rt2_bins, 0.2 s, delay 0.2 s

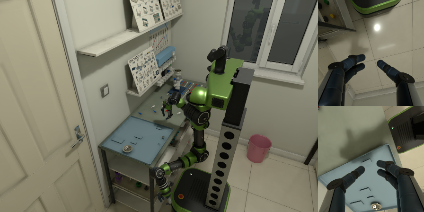R 416 -88 918, 9 2 -100, -93 37 -8, 27, tips 0 -23 145, 12 21 146, -12 21 147. L 160 478 675, 0 0 -100, -94 35 0, 26, tips 0 22 146, 12 -21 146, -12 -21 146. Base. Camera -163 1215 1980, 37 -74 -56, -90 -44 0

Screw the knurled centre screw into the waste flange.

0 121 155 112 128 129 147 200 128 128 128 128 128 128 128 128 128 128 128 128 128 128 128 202 128 128 128 128 128 128 128 128 128 128 128 128
